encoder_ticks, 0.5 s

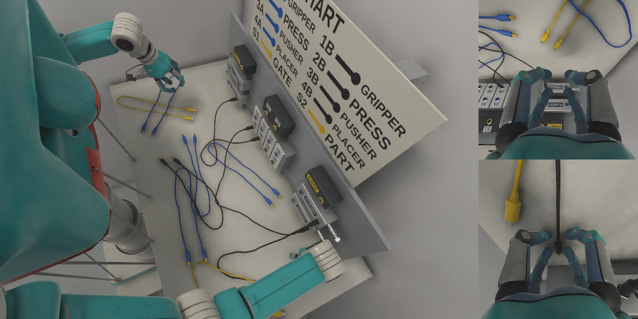R joints 24 20 -7 58 21 -72 -39, 499 -379 15, 16 -2 -99, 74 66 11, 30, tips 0 -21 123, 22 0 123, 0 22 123, -22 0 123. L joints -9 26 -18 132 11 -91 -17, 332 280 162, 43 -1 -90, -64 70 -31, 31, tips 0 22 123, 22 0 123, 0 -22 123, -22 0 123. Torso joints 682. Base. Camera 237 -331 764, 26 40 -88, 91 -40 9
2325,2276,1969,2712,2292,1228,1606,30,0,-21,123,22,0,123,0,22,123,-22,0,123,1948,2342,1842,3554,2175,1016,1854,31,0,22,123,22,0,123,0,-22,123,-22,0,123,682,0,0,2048

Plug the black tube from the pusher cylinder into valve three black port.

2323,2275,1969,2713,2293,1230,1606,14,0,-13,123,14,0,123,0,12,123,-14,0,123,1948,2342,1842,3554,2175,1015,1854,31,0,23,123,22,0,123,0,-22,123,-22,0,123,682,0,0,2048
